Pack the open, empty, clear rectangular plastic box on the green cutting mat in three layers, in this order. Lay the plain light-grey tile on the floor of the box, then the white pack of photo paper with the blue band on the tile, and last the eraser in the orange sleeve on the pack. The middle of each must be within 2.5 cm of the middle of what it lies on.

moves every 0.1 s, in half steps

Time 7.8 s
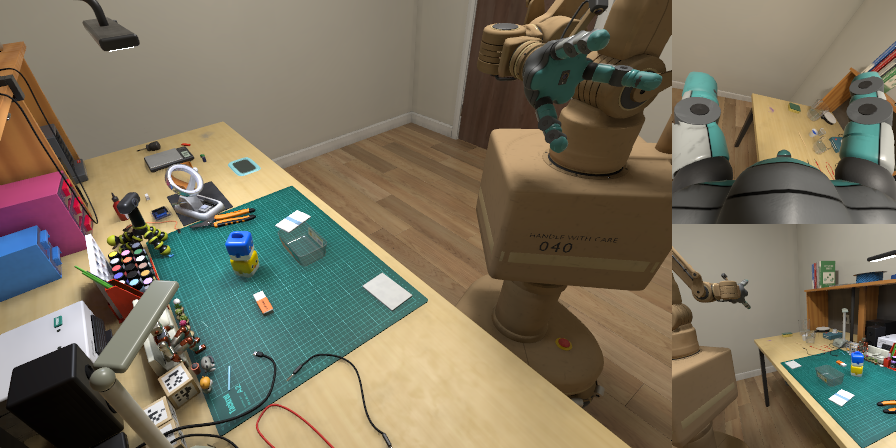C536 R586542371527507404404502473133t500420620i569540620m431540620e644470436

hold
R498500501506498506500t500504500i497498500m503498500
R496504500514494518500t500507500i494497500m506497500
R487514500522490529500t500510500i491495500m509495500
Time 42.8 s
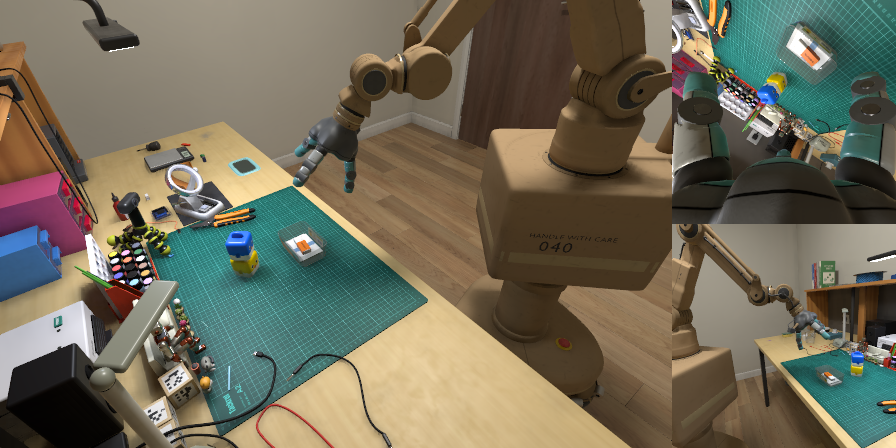C536 R483591417446584494547525415133t500420620i570540619m431540620e592482430

hold
hold
hold
hold
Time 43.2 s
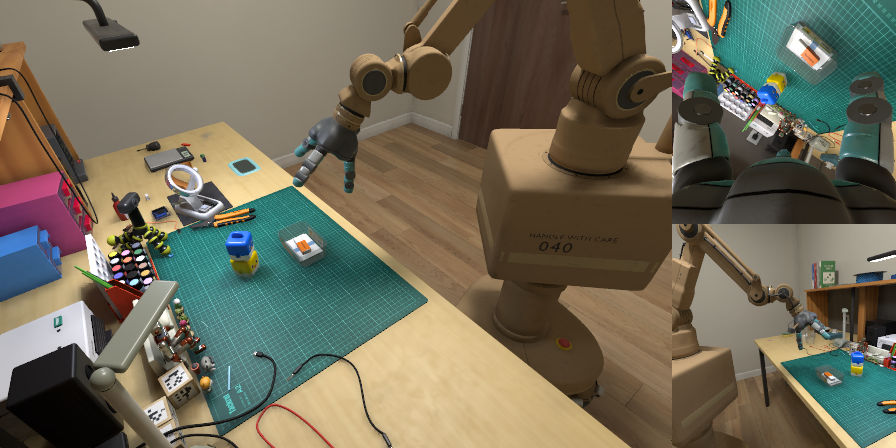C536 R483591417446584494547525415133t500420620i570540620m431540619e592482430

hold
hold
hold
hold
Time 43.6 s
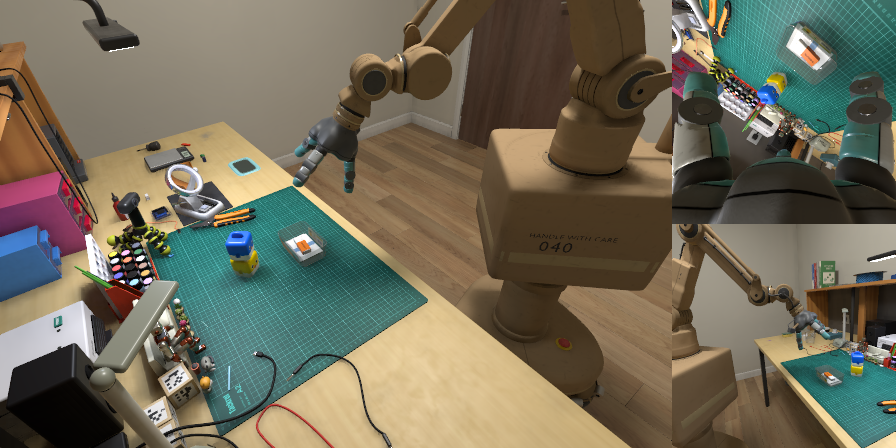C536 R483591417446584494547525415133t500420620i569540620m431540619e592482430

done
